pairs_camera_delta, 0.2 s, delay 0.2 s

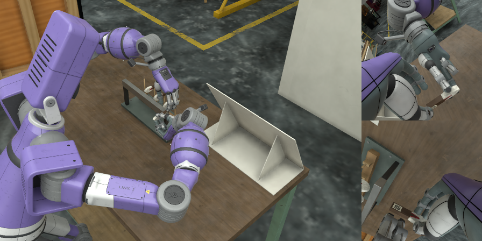R -81 -6 1429, -67 -44 59, -3 81 58, 10, tips 15 34 124, 23 59 125, 7 59 124, -10 43 55. L -56 -60 1431, -2 74 67, -67 -51 54, 31, tips 15 -24 125, 23 -70 125, 7 -70 125, -10 -41 66. Base. Camera 1173, 2 -75 -67

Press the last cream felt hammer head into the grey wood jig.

R: position x=+0 y=+0 z=+0 rotation rx=+0.0 ry=+0.0 rz=-0.1 grip=-10 thumb thumb_x=+2 thumb_y=+17 thumb_z=-6 index index_x=-1 index_y=-9 index_z=-4 middle middle_x=-1 middle_y=-7 middle_z=-3 ring ring_x=+0 ring_y=+0 ring_z=+0 | L: position x=-1 y=+5 z=+3 rotation rx=-0.9 ry=+0.1 rz=-0.5 grip=-1 thumb thumb_x=+0 thumb_y=-1 thumb_z=+0 index index_x=+0 index_y=+0 index_z=+0 middle middle_x=+0 middle_y=+1 middle_z=+0 ring ring_x=+0 ring_y=+0 ring_z=+0 | base forward=+0 left=+0 turn_left=+0.0
